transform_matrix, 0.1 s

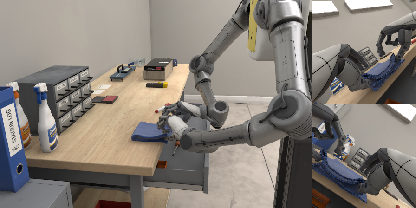R 464 80 197, 78 12 -61, 61 9 79, 36, tips 14 25 134, 26 77 135, 7 77 136, -11 43 71. L 461 199 199, 61 -49 -62, -48 39 -79, 35, tips 14 -25 134, 26 -77 136, 7 -77 135, -11 -44 71. Camera 282 1288 688, 18 -93 -32, -98 -18 -3
right matrix: -0.154 0.606 0.780 0.464 0.988 0.094 0.121 0.080 0.000 0.789 -0.614 0.197; gripper: 0.036; thumb: 0.014 0.025 0.134; index: 0.026 0.077 0.135; middle: 0.007 0.077 0.136; ring: -0.011 0.043 0.071
left matrix: -0.628 -0.479 0.614 0.461 -0.778 0.387 -0.494 0.199 -0.001 -0.788 -0.616 0.199; gripper: 0.035; thumb: 0.014 -0.025 0.134; index: 0.026 -0.077 0.136; middle: 0.007 -0.077 0.135; ring: -0.011 -0.044 0.071

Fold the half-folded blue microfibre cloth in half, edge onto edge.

right matrix: -0.179 0.605 0.776 0.454 0.984 0.111 0.141 0.077 -0.002 0.789 -0.615 0.198
left matrix: -0.628 -0.478 0.614 0.453 -0.778 0.387 -0.495 0.203 -0.001 -0.789 -0.615 0.202; thumb: 0.015 -0.025 0.134; index: 0.026 -0.076 0.136; ring: -0.011 -0.044 0.072
